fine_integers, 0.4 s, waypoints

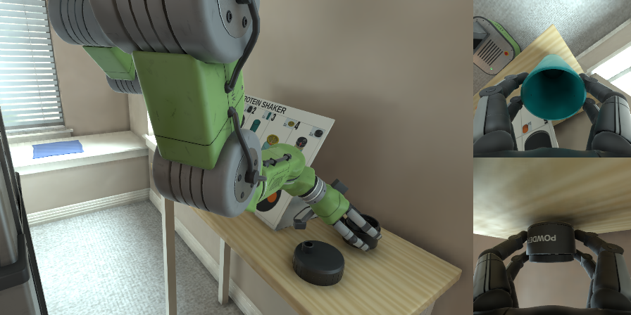R 549 -130 38, 69 -38 -62, 48 88 0, 69, tips 18 -44 147, 18 41 147, -18 40 147, -18 -43 147. L 409 499 165, 0 0 -100, 64 77 0, 74, tips 19 47 147, 18 -43 147, -18 -43 147, -18 47 147. Base. Camera -41 -446 420, 55 76 -35, 82 -57 5
54885,-13008,3759,5572,21770,-2721,6880,1847,-4411,14682,1842,4069,14652,-1842,4040,14666,-1842,-4304,14653,40862,49885,16470,-10691,-29490,-41,7441,1873,4717,14687,1842,-4324,14658,-1842,-4348,14655,-1842,4720,14657,0,0,0

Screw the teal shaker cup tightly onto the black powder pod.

55100,-13706,3956,6581,21556,-3218,5428,1843,-3166,14567,1842,1766,14251,-1842,1732,14263,-1842,-1626,14167,42936,49987,19710,-10200,-29659,-5,5974,1844,3571,14694,1842,-2012,14349,-1842,-2042,14347,-1842,1994,14322,-5,-3,0
